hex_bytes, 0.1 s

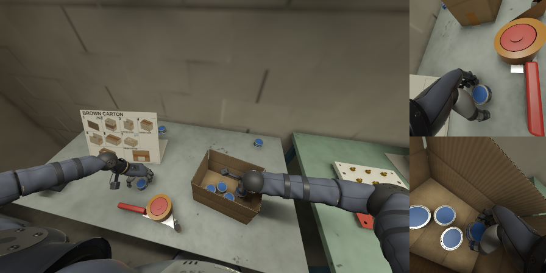R 168 653 257, -11 97 -24, 40 26 88, 48, tips 14 17 124, 21 79 125, 4 80 126, -13 72 121, -28 74 109. L -328 675 308, -23 97 -11, -87 -26 -43, 76, tips 15 -1 124, 21 -92 126, 4 -92 126, -13 -93 122, -27 -92 108. Base. Head 9 47. Camera 1495, 0 73 68, 100 0 0

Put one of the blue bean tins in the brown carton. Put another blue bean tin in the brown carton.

7FD81B85E800800800A928008008008008008008008008008008008008008008008047F583F800800800351800800800800800800800800800800800800800800800800800800800800
